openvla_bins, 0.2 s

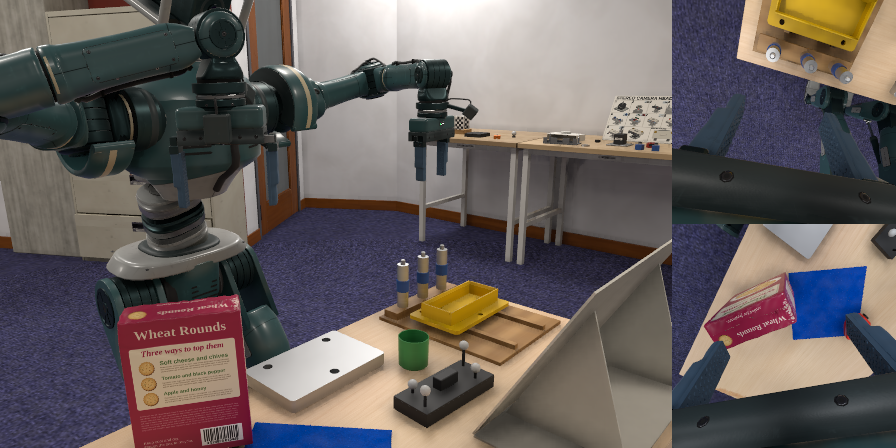R -146 -37 761, 3 97 26, 100 -3 0, 110. L 209 -113 1228, 3 96 26, -68 21 -71, 70. Base. Camera 1249, -3 -97 -26

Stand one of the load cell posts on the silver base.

122 131 126 129 155 135 255 122 140 123 128 128 128 154 128 128 128
